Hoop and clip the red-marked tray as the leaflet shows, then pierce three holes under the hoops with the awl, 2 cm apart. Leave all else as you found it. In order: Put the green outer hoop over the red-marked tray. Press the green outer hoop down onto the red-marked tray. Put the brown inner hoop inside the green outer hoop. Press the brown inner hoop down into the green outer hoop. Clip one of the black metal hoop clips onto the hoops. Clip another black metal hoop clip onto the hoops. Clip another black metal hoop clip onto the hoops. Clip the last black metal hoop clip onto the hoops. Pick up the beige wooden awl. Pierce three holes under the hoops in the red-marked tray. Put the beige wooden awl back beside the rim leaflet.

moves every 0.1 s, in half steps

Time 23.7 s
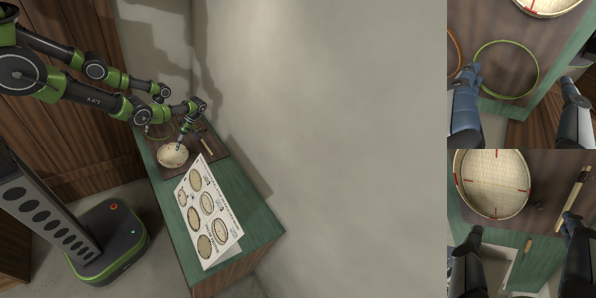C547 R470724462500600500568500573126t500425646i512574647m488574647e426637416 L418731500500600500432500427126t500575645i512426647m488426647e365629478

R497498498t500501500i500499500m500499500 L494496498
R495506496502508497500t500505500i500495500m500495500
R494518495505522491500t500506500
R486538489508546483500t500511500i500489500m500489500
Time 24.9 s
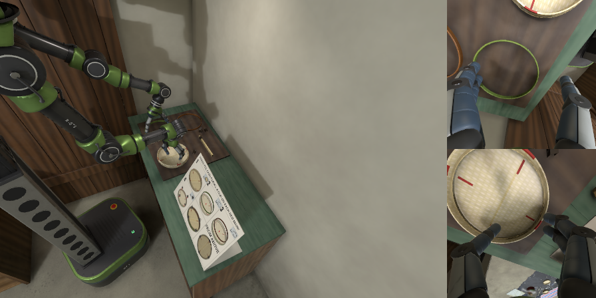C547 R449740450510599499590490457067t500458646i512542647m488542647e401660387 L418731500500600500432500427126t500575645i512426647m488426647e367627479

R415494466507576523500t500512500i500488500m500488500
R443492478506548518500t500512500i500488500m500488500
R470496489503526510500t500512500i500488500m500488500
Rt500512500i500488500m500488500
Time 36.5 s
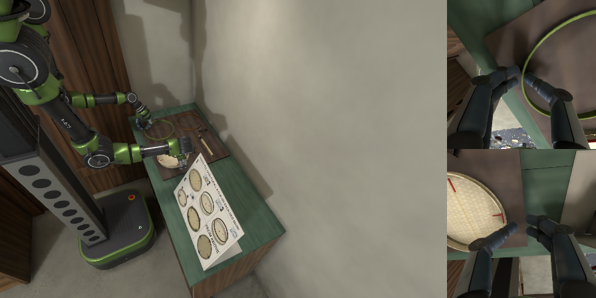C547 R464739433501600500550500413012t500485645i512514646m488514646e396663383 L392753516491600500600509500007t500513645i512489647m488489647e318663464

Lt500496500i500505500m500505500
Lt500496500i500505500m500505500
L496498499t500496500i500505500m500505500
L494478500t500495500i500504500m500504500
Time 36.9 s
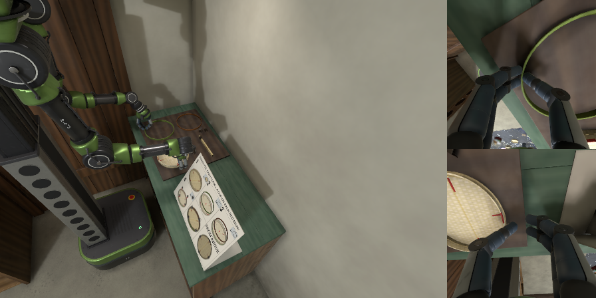C547 R464739433500600500550500413012t500485645i512514646m488514646e396663383 L392752516491600500600509500000t500510646i512493647m488493647e318663464

L494450498t500489495i500509496m500509496
L498422499t500477486i500518490m500518490
L502410494500502500500t500469477i500526483m500526483
L519428482500514500500t500470479i500525485m500525485
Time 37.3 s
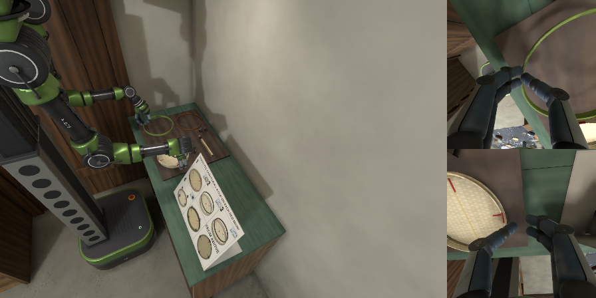C547 R464739433501600500550500413012t500485645i512514646m488514646e396663383 L392741516492600501600508499000t500507644i512494646m488494646e316663462

L543454464500530500500t500470480i500526485m500526485
L572480443499550502500
L597492427500564500500
L610498414498576499500
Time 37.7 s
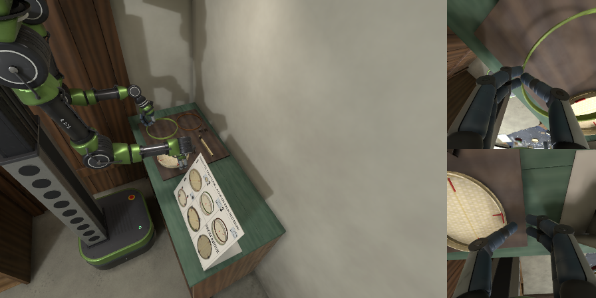C547 R464739433501600500550499413012t500485645i512514646m488514646e396663383 L404737507491600504595509472000t500507644i512494646m488494646e318663466

L614498407498580499500
L618498404498582499500
L616498404498580499500
L610500408498576499500
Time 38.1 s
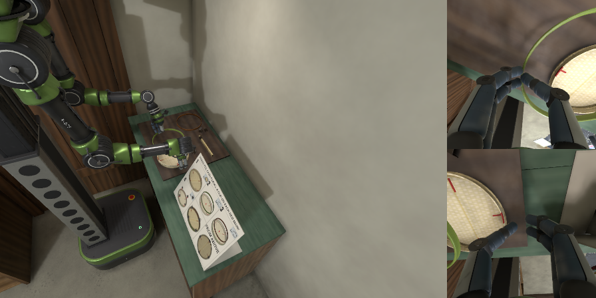C547 R464739433501600500550499413012t500485645i512514646m488514646e396663383 L423737492493600507573510432000t500507644i512494646m488494646e331664474

L600504417498570499500
L573514439498552499500
L545524463496532499500
L519522482496516499500
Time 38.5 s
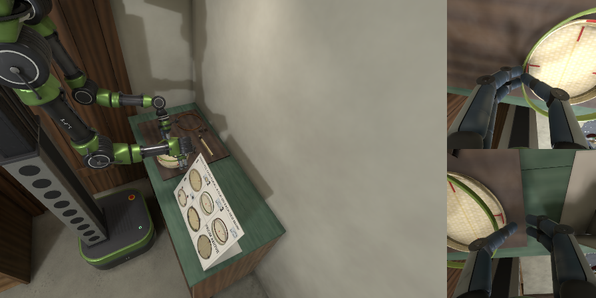C547 R464739433500600500550500413012t500485645i512514646m488514646e396663383 L435740482495600508551509415000t500507644i512494646m488494646e345663477

L507514492
hold
hold
hold
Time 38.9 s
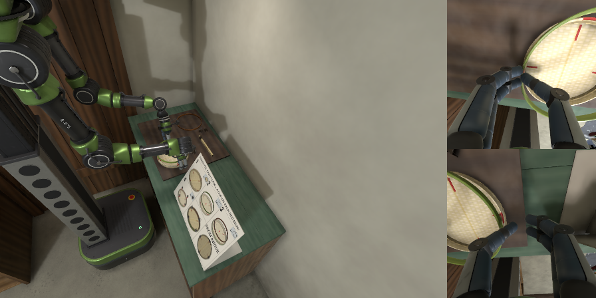C547 R464739433501600500550500413012t500485645i512514646m488514646e396663383 L436741481496600507550509414000t500507644i512494646m488494646e347663477

hold
hold
L498500499
L497500501
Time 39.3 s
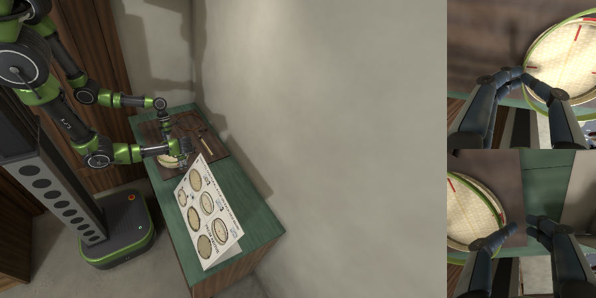C547 R464739433500600500550500413012t500485645i512514646m488514646e396663383 L436741481496600507550508414000t500507644i512494646m488494646e347663477

Lt500471481i500527484m500526484
hold
hold
L498498495511500506500
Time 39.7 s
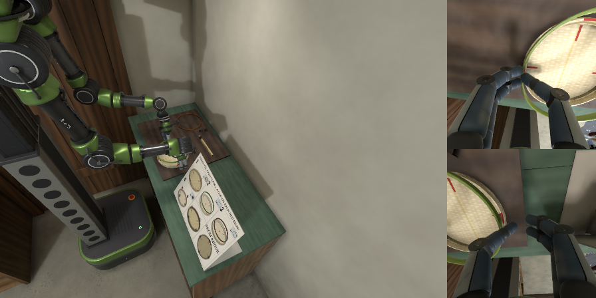C547 R464739433501600500550500413012t500485645i512514646m488514646e396663383 L436741482496600507550509414000t500507644i512494646m488494646e347663477

L498498493518500509500
L498502493518500509500
L499508496
L498514499
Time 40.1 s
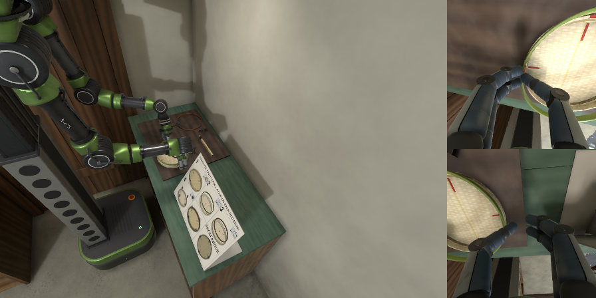C547 R464739433500600500550500413012t500485645i512514646m488514646e396663383 L436742481491598516549518415000t500507644i512494646m488494646e349663476

L498516499
L497514503
R497500503 L494510504
R484506520 L496510505
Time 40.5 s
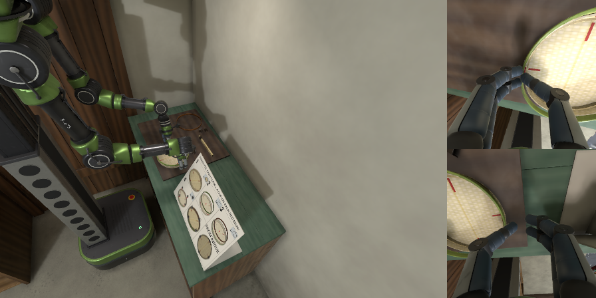C547 R464739433501600500550500413012t500485645i512514646m488514646e396663383 L436744481491598516549518415000t500507644i512494646m488494646e349662476

R473512539 L496510505498500499500
R467518550 L497512503497500497500
R468518548 L497512503495500496500t500478488i500521489m500521489
R475518540 Lt500492497i500508497m500507497
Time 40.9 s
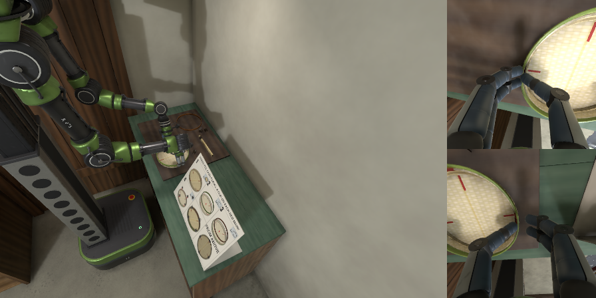C547 R460742441500600499550499413012t500485645i512514646m488514646e396663384 L435747482493599514549516414000t500507644i512494646m488494646e349662476

R481516529 L497504501496500499500t500501500i500499500m500499500
R487512519 L498496499491500495500t500502500i500498500m500498500
L498488499484500492500t500503499i500497499m500497499
L496484501479500488500t500503499i500496499m500496499
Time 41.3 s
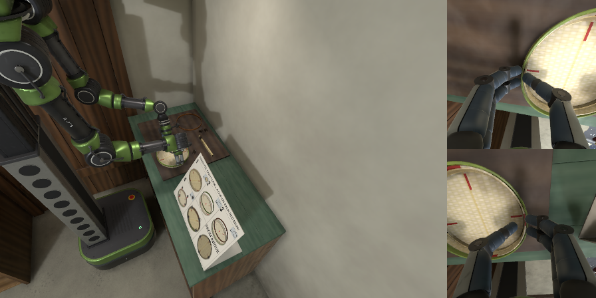C547 R458744444500600500550499413012t500485645i512514646m488514646e396663385 L436746482495600509550510414002t500511644i512491646m488492646e349663477

L496484501479500488500t500506500i500493500m500493500
L501490492484500490500t500505501
R498498499 L509496482491500495500t500503502i500496501m500496501
L511498481t500501501
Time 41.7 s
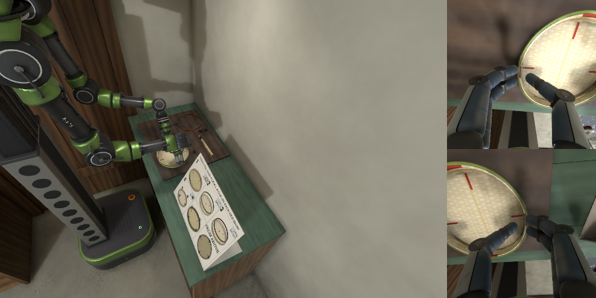C547 R458744444501600500550500413012t500485645i512514646m488514646e396663385 L436745480500600500550500413013t500516645i512485647m488486646e346663477

L507500486
hold
L499500497
hold
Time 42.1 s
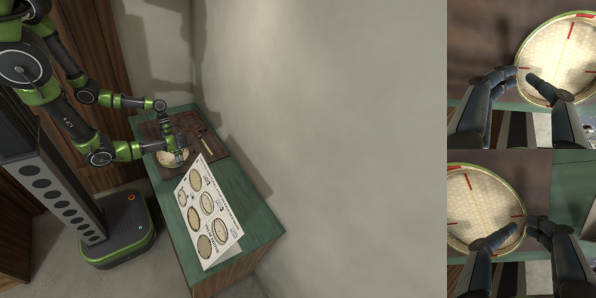C547 R458744444500600500550500413012t500485645i512514646m488514646e396663385 L437745479500600500550500413013t500516645i512485647m488485647e347663477

hold
hold
R499506502 L497506501
R499514504 L497512501
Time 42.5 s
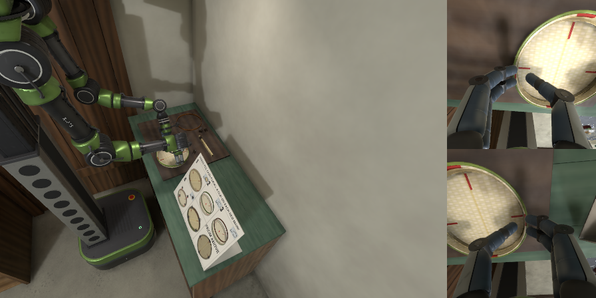C547 R458745444501600500550500413012t500485645i512514646m488514646e396663385 L437745479500600500550500413013t500516645i512485647m488485647e347663477

R499518504 L497516501
R497516503 L497516501
R497512501 L497514501
R497512501 L498514499
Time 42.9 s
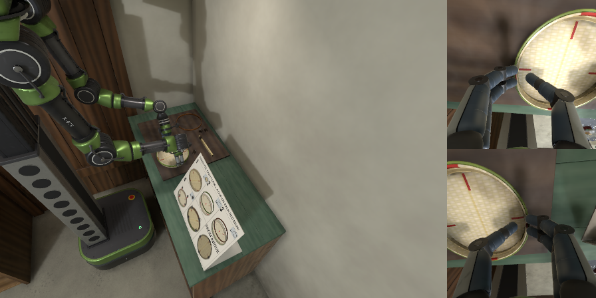C547 R458746445501600500550499413013t500485645i512515646m488515646e397663386 L437747479500600500550500413012t500516645i512486646m488486646e348662478

L498514499
L498512499
R498498499 L498500499
R498488499m500499501 L498490499
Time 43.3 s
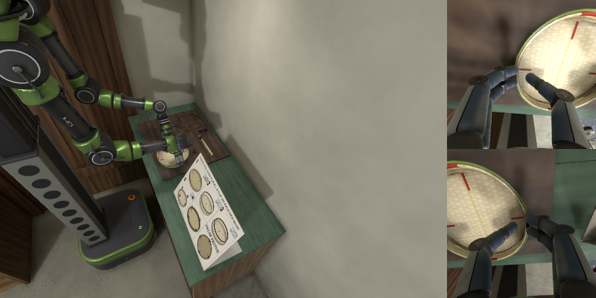C547 R458747445501600499550499413013t500485645i512515647m488515646e397663386 L437747480500600501550500413012t500516645i512486646m488486646e349662478

R498484499 L499486497
L498488499i500498501m500498501
Li500499500m500499500
Li500500499m500501500
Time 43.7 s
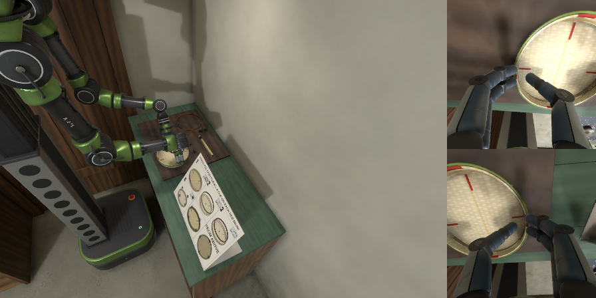C547 R458745445501600500550500413013t500485645i512515647m488514647e396663385 L437745480500600500550500413014t500516645i512485647m488485647e347663477

R496498499 Li500501500m500501500
hold
R498490499 L500490500
R497472497500502500500 L499470502500498500500
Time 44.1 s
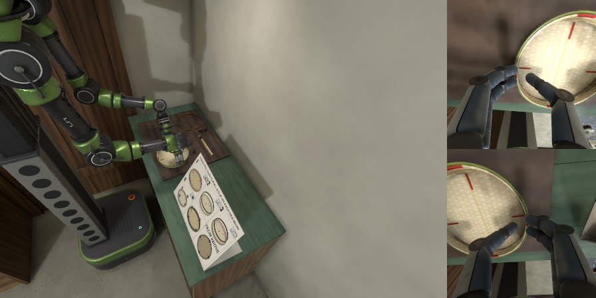C547 R458744445500600500550500413013t500485645i512515647m488514647e396663385 L437744480500600500550500413013t500516645i512486647m488486647e347663477

R492464480500512500500 L500462519502486501500
R488470457500528500500 L502470547502470501500
R483482441500540500500 L505484580503448503500t500501500i500499500m500499500
R486492440500540500500 L507494611503428503500
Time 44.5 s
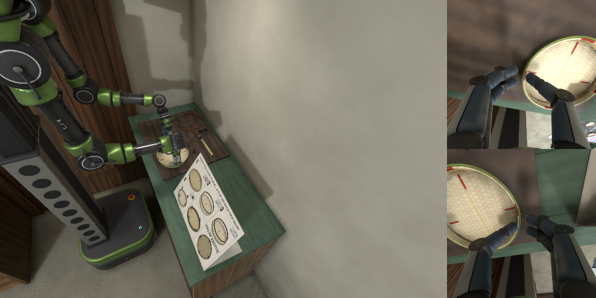C547 R456740438500600500536500407013t500485645i512515647m488514647e390664381 L438740488499600501565501424013t500516645i512485647m488485647e346663478

R489496454500532500500 L509496633505414504500
L510498644505406504500m500499500
L510498648504404506500
R497500497 L508500648502404505500
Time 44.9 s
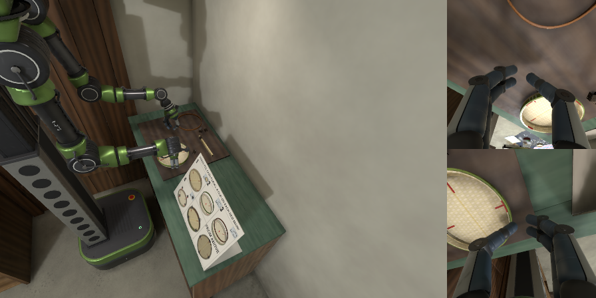C547 R455739434500600500526500403013t500485645i512515647m488514647e385664378 L439740511495600501594505467015t500516645i512485647m488485647e348662482

L509498646502406505500
L507500639502410505500
L506504617502424505500
L505514585503446503500
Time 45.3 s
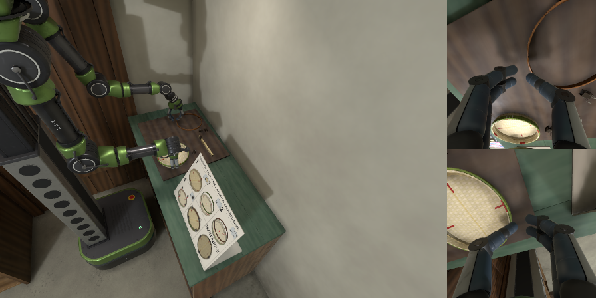C547 R455739434500600500526500403013t500485645i512515647m488514647e384664378 L441740533492600498599508515015t500516645i512485647m488484647e355660488

L503518550504468501500
L502514524504484501500
L498508510
hold
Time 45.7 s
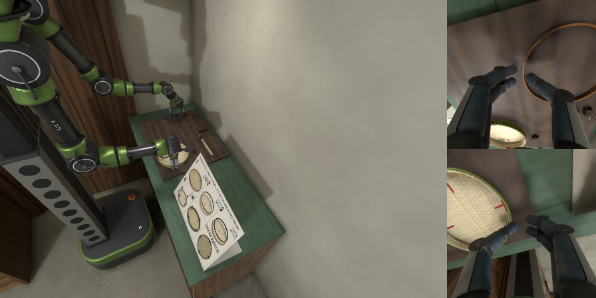C547 R455739434500600500526500403013t500485645i512515647m488514647e384664378 L441743538491600498596509525015t500516645i512485647m488484647e359658492

L498500499
hold
hold
hold
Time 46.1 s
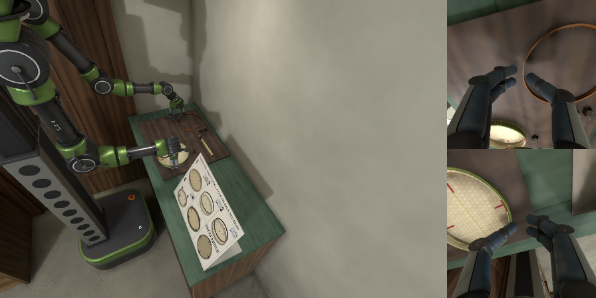C547 R455739434500600500526500403013t500485645i512515647m488514647e384664378 L441743538491600498596509525015t500516645i512485647m488484647e359658492

L499512496
L499526491
L499534491
L499536496
